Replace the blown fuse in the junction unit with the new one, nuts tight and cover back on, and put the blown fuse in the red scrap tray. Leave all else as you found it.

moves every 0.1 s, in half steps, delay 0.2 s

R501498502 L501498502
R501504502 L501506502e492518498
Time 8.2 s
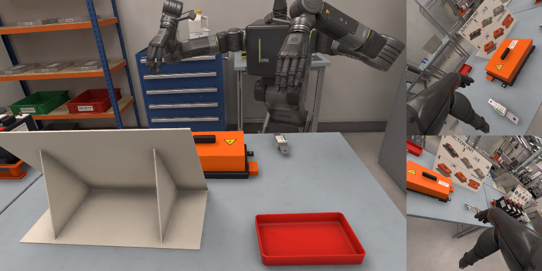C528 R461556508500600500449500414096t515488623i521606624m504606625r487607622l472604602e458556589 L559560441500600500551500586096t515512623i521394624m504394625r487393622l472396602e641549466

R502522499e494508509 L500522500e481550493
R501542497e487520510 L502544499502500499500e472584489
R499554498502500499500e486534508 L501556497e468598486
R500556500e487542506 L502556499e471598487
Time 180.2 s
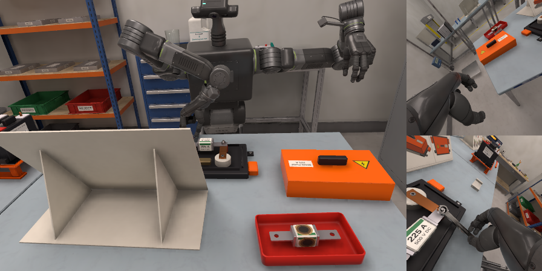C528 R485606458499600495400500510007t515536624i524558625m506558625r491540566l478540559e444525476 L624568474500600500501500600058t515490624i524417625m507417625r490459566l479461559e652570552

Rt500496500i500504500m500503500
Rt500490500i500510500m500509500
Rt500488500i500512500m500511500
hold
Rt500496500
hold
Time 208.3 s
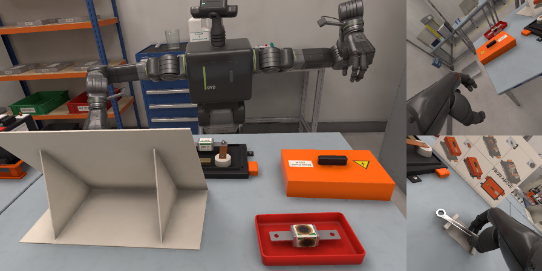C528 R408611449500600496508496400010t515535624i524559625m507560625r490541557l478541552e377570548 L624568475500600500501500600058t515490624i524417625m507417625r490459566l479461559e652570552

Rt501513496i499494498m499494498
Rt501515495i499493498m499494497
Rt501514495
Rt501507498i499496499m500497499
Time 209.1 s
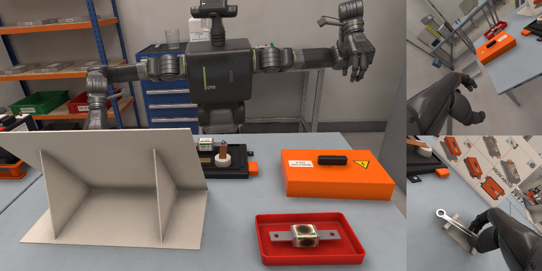C528 R408611449500600496508496400011t515534624i524559625m506560625r490543556l478542551e377570548 L624568475500600500501500600058t515490624i524417625m507417625r490459566l479461559e652570552

Rm500501500
hold
Rr500499502l500499501
Rt500499500i500501500r500496504l500500503
Rr500499505l500499504
Rr500499503
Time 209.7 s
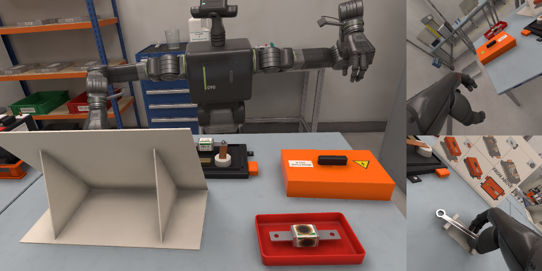C528 R408611449500600496508496400015t515532624i524561625m506562625r490543556l478541552e377570548 L624568475500600500501500600058t515490624i524417625m507417625r490459566l479461559e652570552

Rr500501504l501497504
Rl501498503
Rt500501500r500499505l501499503
Ri500499500m500499500r500500502
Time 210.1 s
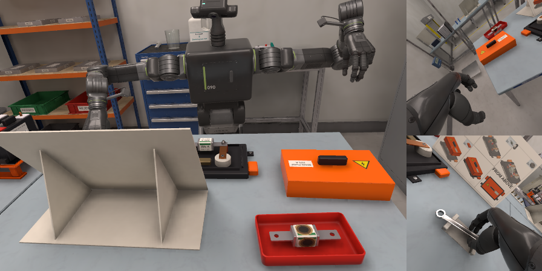C528 R408611449500600496508496400016t515531624i524562625m506562625r490541561l478540555e377570548 L624568475500600500501500600058t515490624i524417625m507417625r490459566l479461559e652570552

R500500500t500503500i500497500m500497500r500499502
Ri500499500m500499500
Rt501510497i499496498m500496498r500500499l500501499
Rt502517494i499492497m500492496r500500497l500500498
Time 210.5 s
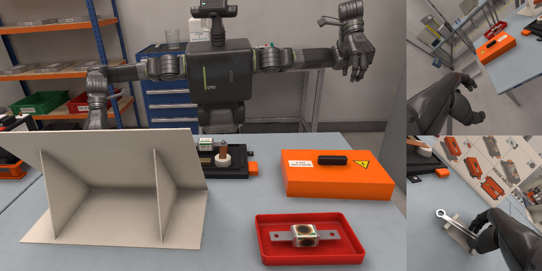C528 R408611449500600496508496400014t515533624i524561625m506561625r490541565l479539559e377570548 L624568475500600500501500600058t515490624i524417625m507417625r490459566l479461559e652570552

Rt502520493i499491497m499490496l501500497
Ri499491497r500500497l501501497
Ri498491497m499490496r500500497l501501497
Rr500500497
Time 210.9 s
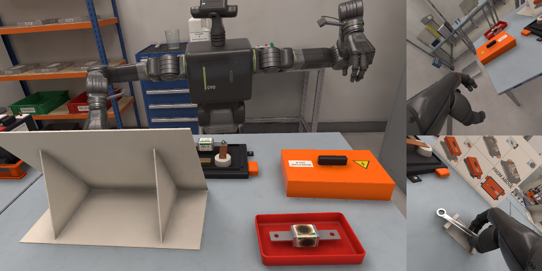C528 R408611449500600496508496400009t515536624i524560625m507560625r490540564l479539558e377570548 L624568475500600500501500600058t515490624i524417625m507417625r490459566l479461559e652570552

Rr500500497l500500498
hold
Rr500501497l500500498
hold
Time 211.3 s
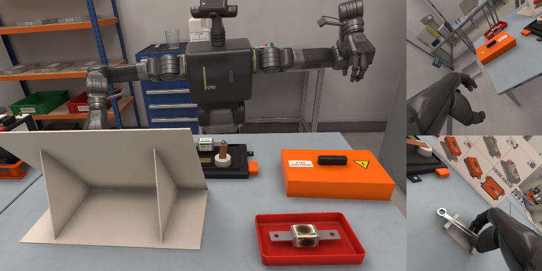C528 R408611449500600496508496400009t515536624i523560625m506559625r490540559l479540553e377570548 L624568475500600500501500600058t515490624i524417625m507417625r490459566l479461559e652570552

hold
R500496500t501518493r499501499l500501499
R500492500
R502488500
R502484498r500501499l500501499
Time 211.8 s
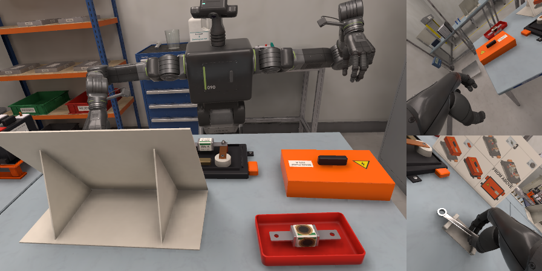C528 R408611449500600496508496400009t515536624i523560625m506559625r490541557l479540552e377570548 L624568475500600500501500600058t515490624i524417625m507417625r490459566l479461559e652570552

R500478498
R500480500
R500486500
hold
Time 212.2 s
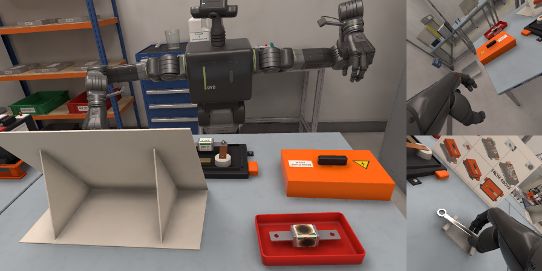C528 R408608449500600496508496400009t515536624i523560625m506559625r490542556l478542551e377570547 L624568475500600500501500600058t515490624i524417625m507417625r490459566l479461559e652570552

hold
R500500500
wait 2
R500474500
R500446500
R500418498
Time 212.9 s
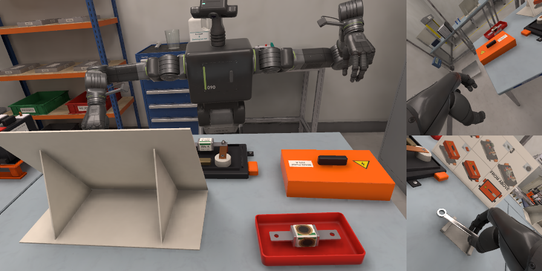C528 R408606449500600496508496400009t515536624i523560625m506559625r490542556l478542550e376570547 L624568475500600500501500600058t515490624i524417625m507417625r490459566l479461559e652570552

R500410500
R500416500
R502438500t500518493r500501500
R500466498
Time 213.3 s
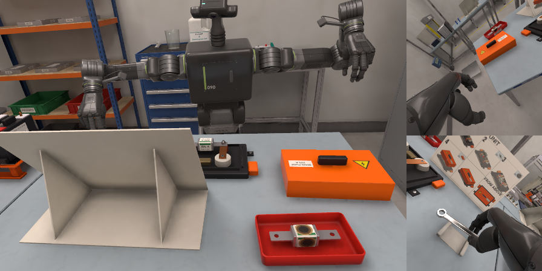C528 R408593449500600495508495400009t515536624i523560625m506559625r490542556l478542550e376567545 L624568475500600500501500600058t515490624i524417625m507417625r490459566l479461559e652570552

R500484498
hold
hold
R500500500
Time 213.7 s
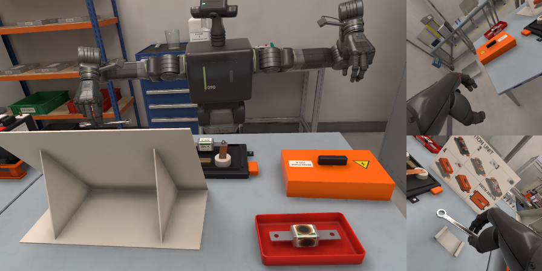C528 R408585449500600496509496400009t515536624i523560625m506559625r490543556l478542550e376565542 L624568475500600500501500600058t515490624i524417625m507417625r490459566l479461559e652570552

hold
hold
R500500500
hold
R500500500
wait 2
R498498502
R497498507 B501500502
R494498513500502500500 B502499505
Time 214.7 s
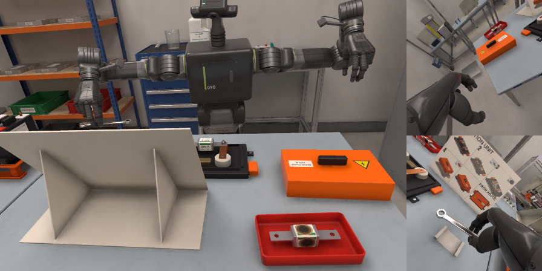C528 R408585449500600496508496400009t515536624i523560625m506559625r490543556l478542550e376565543 L624568475500600500501500600058t515490624i524417625m507417625r490459566l479461559e652570552

R491498518500504500500 B503498509
R486500525500504500500 B505498511
R483500532500506500500e503528526 B506497513
R482498536500506500500e503534528 B507497515
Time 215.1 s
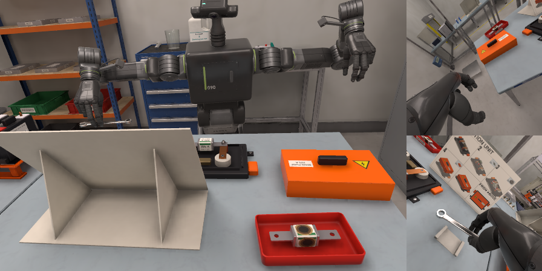C528 R408585449500600496509496400009t514536624i523560625m506559625r490543556l478542550e376567542 L625568476500600500499500600058t515490624i524417625m507417625r490459566l479461559e651570553

R480498540500508500500 B507497518
R477498546500508500500 B508497520
R475500554502508500500 B509496522
R473498556502510500500 B510495523
